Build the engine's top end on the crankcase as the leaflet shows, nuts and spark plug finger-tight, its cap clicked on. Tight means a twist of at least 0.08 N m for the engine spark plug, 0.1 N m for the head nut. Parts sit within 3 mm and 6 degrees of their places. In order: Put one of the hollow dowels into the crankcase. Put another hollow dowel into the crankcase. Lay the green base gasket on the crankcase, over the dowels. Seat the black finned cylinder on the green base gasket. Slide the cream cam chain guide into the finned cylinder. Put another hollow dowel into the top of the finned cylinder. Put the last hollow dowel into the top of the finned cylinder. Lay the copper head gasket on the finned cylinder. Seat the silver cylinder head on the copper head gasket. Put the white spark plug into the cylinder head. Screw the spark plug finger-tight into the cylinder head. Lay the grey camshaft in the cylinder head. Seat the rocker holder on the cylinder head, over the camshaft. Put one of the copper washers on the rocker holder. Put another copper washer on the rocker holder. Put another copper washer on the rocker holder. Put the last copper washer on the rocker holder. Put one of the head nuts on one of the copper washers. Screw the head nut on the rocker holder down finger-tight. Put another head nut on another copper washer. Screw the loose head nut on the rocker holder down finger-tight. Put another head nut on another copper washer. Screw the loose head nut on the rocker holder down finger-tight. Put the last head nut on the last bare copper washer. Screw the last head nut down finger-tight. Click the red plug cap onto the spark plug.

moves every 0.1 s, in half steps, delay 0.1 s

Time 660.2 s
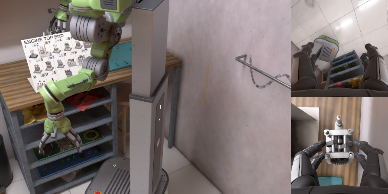C532 R358693740466590475442500581070t519456646i518542647m482545647r482455647e431642698 L422712488500600500400500494126t518574647i518426647m482426647r482574647e450661559

Ri500502500
hold
hold
R504494500
R508488503
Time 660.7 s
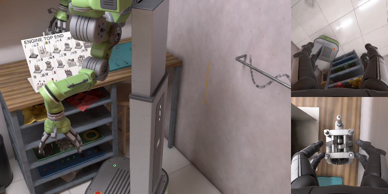C532 R358693740466590475442501581083t519451646i518550647m482549647r482451647e431642698 L422712488500600500400500494126t518574647i518426647m482426647r482574647e450661559

R513478506
R519470510
R525462514
R528454517
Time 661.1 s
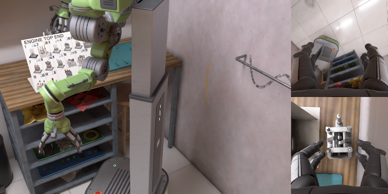C532 R361689742465590475442500582083t519451646i518550647m482549647r482451647e432640699 L422712488500600500400500494126t518574647i518426647m482426647r482574647e450661559

R526456516
R520464512
R515478505
R507488502
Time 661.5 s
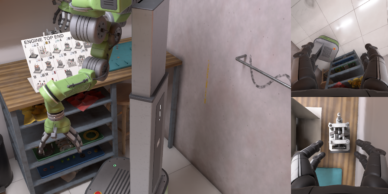C532 R366681745465590475442500581083t519451646i518550647m482549647r482451647e434635701 L422712488500600500400500494126t518574647i518426647m482426647r482574647e450661559

hold
hold
hold
R512504504504500499500t500506500i500495500m500495500r500505500
R522512513506500498500t500512500i500489500m500489500r500511500
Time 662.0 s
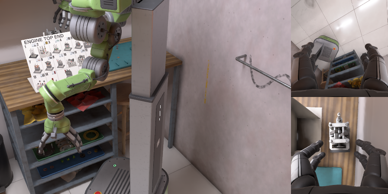C532 R366680746466590475442501581083t519451646i518550647m482549647r482451647e435634701 L422712488500600500400500494126t518574647i518426647m482426647r482574647e450661559

R536522520507500497500t500512500i500488500m500488500r500512500
R547530527509498494500t500509500i500488500m500488500r500512500
R562540531512498493500t500510500i500488500m500488500r500512500
R574548535513500490500t500511500i500488500m500488500r500512500
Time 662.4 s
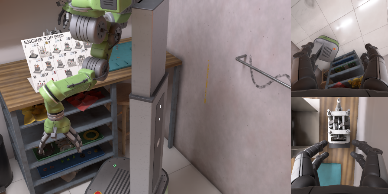C532 R373685750468592479442498581059t519463646i518538647m482538647r482462647e438638701 L422712488500600500400500494126t518574647i518426647m482426647r482574647e450661559

R586554533515500490500t500512500i500488500m500488500r500512500
R592556532515498488500t500512500i500488500m500488500r500513500e539556489 Le500498500
R598558526515498488500t500512500i500488500m500488500r500513500
R599558521514498486500i500491500r500509500
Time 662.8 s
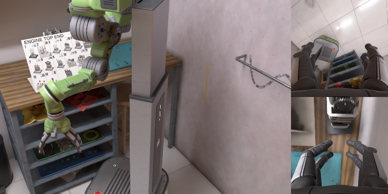C532 R390697758475596489441494580032t519477647i518524647m482524647r482476647e445648700 L422712488500600500400500494126t518574647i518426647m482426647r482574647e450661559

R602556513513498484500t500508498i500488496m500488496r500512496
R604552508513496484500t500501500i500498500m500498500r500503500
R607548503513496484500t500502500i500496499m500496499r500504499
R607544499512498482500t500511495i500484493m500484493r500516493
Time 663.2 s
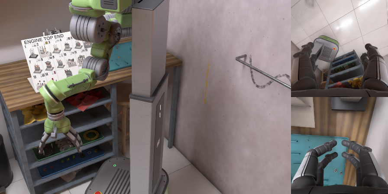C532 R412709762485599498438492578010t519487646i518513645m482512645r482488645e454659695 L422712488500600500400500494126t518574647i518426647m482426647r482574647e450661559

R609540493510498481500t500501501i500500501m500500501r500500501
R611536488510498481500t500504499i500495499m500495499r500506499
R610532485507498480500t500508497i500489495m500487495r500513494
R607528482507498480500t500498501i500504502m500504502r500495502e532540462 Le500498500
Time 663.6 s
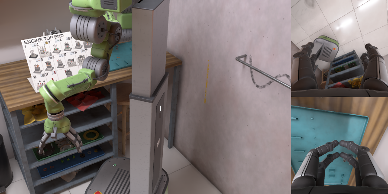C532 R436718762497600506436494577003t519490645i518508645m482509645r482492645e463668687 L422712488500600500400500494126t518574647i518426647m482426647r482574647e450661559

R595524480506498483500t500495502r500493502 Le499506498
R578528480503500486500m500506502
R552532486502500488500
R529536493502500493500
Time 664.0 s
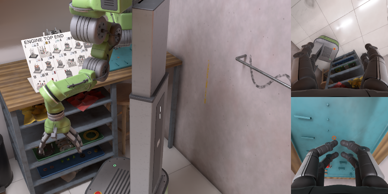C532 R456724758509599510435498576007t519488646i518511646m482511646r482489646e469676679 L422712488500600500400500494126t518574647i518426647m482426647r482574647e450662559

R512536497
R504532499
R502522499
R501516497
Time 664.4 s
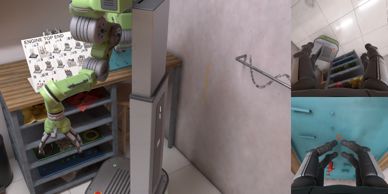C532 R460731757512599510435500576009t519488646i518512647m482512646r482488646e470679677 L422712488500600500400500494126t518574647i518426647m482426647r482574647e450662559

hold
hold
hold
hold
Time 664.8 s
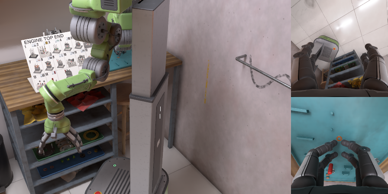C532 R460734757512599510435500576009t519488646i518512647m482512646r482488646e471679676 L422712488500600500400500494126t518574647i518426647m482426647r482574647e450662559

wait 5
R499510498
R499520498
R499520498
R499512498
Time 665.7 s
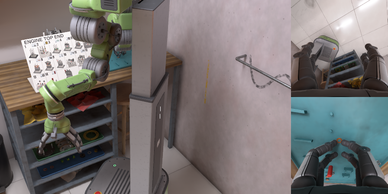C532 R460736757512599510435500576009t519488646i518512647m482512646r482488646e470680676 L422712488500600500400500494126t518574647i518426647m482426647r482574647e450662559

hold
R501502497
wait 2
Rt500504500i500496500m500495500r500504500
hold
